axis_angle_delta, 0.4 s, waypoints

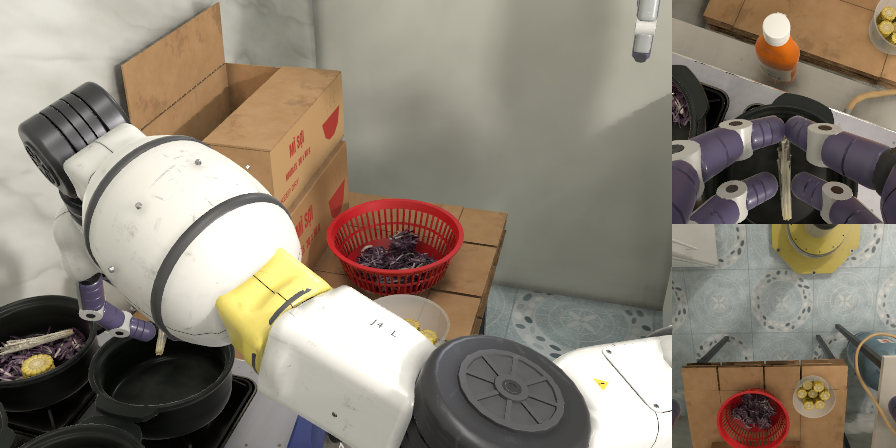R 467 0 639, 0 0 -100, -45 89 0, 202, tips 29 -117 235, 29 116 235, -29 116 235, -29 -116 235. L 730 773 404, 28 -28 -92, -70 -72 1, 0, tips 30 12 234, 29 -11 234, -29 -18 234, -29 20 235. Camera -47 1164 1039, 63 -57 -53, -70 -72 -5

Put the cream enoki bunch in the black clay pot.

right position: 0.0 0.0 0.0
left position: -0.1 0.6 -0.1; rotation: 0.91 0.16 0.37 0.7; gripper: 0.1; thumb: 0.0 -0.1 0.0; index: 0.0 0.2 -0.1; middle: 0.0 0.4 -0.2; ring: 0.0 -0.4 -0.1
